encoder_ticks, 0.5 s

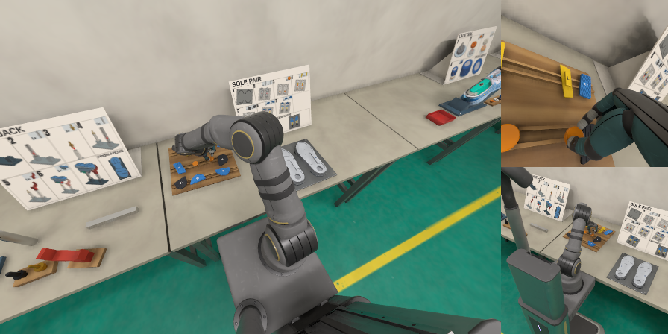R joints -3 34 28 99 -64 58 112, 524 112 47, 0 0 -100, 68 -73 0, 7, tips 13 25 104, 13 52 105, 5 37 57. Torso joints 480. Base. Head -23 54. Camera 7 131 642, 54 -23 -81, -39 -92 0
2019,2432,2367,3175,1319,2710,3327,7,13,25,104,13,52,105,5,37,57,480,0,0,2048,1788,2668

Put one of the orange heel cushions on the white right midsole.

2116,2308,2371,3324,1359,2683,3358,0,14,29,103,13,48,104,5,37,57,480,0,0,2048,1789,2668
